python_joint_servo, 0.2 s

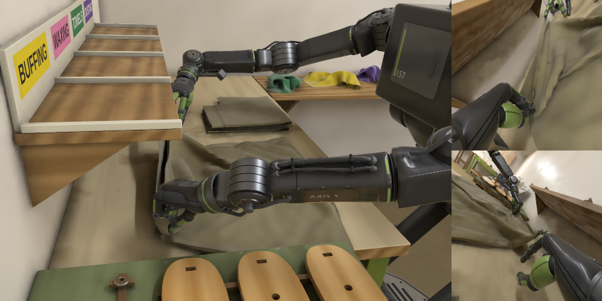R joints 59 38 -46 44 118 -70 -85, 625 -269 59, 21 37 -90, 33 84 42, 67, tips 15 22 124, 21 54 126, 6 153 102, -10 41 66, -21 39 60. L joints 71 35 -85 59 113 -27 -51, 681 173 27, 31 -13 -94, -61 73 -30, 0, tips 15 -46 123, 26 -50 126, 6 -50 126, -10 -43 56, -22 -42 51. Torso joints 381. Base. Camera 719 757 477, -20 -87 -44, -98 20 5
right.servo_j([1.027, 0.661, -0.800, 0.766, 2.055, -1.217, -1.490])
right.gripper.move(0.067)
right.move_thumb(0.015, 0.022, 0.124)
right.move_index(0.021, 0.054, 0.126)
right.move_middle(0.006, 0.153, 0.102)
right.move_ring(-0.010, 0.041, 0.066)
right.move_little(-0.021, 0.039, 0.060)
left.servo_j([1.238, 0.609, -1.480, 1.024, 1.973, -0.467, -0.891])
left.gripper.move(0.000)
left.move_thumb(0.015, -0.046, 0.123)
left.move_index(0.026, -0.050, 0.126)
left.move_middle(0.006, -0.050, 0.126)
left.move_ring(-0.010, -0.043, 0.056)
left.move_little(-0.022, -0.042, 0.051)
torso.move(0.381)
base.move(0.000, 0.000, 0.000)

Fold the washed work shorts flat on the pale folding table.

right.servo_j([1.013, 0.663, -0.809, 0.849, 2.024, -1.140, -1.414])
right.move_middle(0.004, 0.153, 0.102)
left.servo_j([1.238, 0.610, -1.480, 1.023, 1.972, -0.465, -0.890])
left.move_thumb(0.021, -0.081, 0.102)
left.move_index(0.017, -0.029, 0.115)
left.move_middle(0.004, -0.030, 0.113)
